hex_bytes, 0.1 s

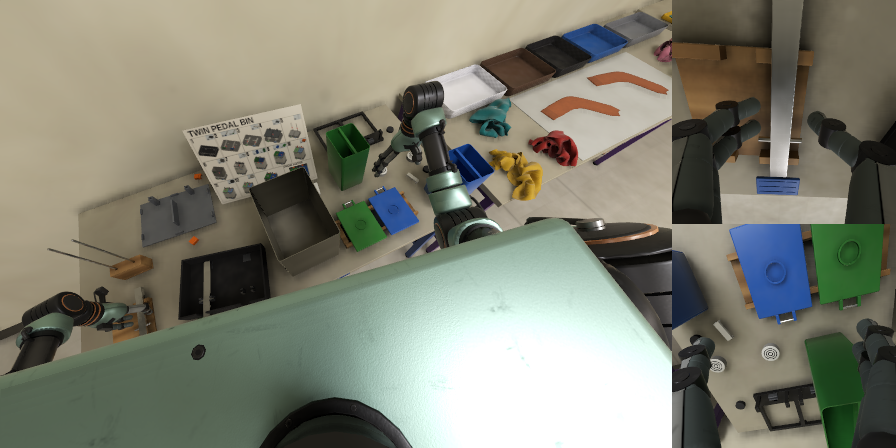R 202 589 480, 0 100 0, -96 0 -27, 126, tips 0 -75 146, 12 74 147, -12 74 147. L -644 789 31, 0 100 0, 89 0 45, 43, tips 0 31 145, 12 -30 147, -12 -30 147. Base. Camera 831, 0 91 42, 100 0 0

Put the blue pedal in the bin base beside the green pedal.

8008008008008008000008008008008008008008008008007F77FA824800800800A7B800800800800800800800800800800800800
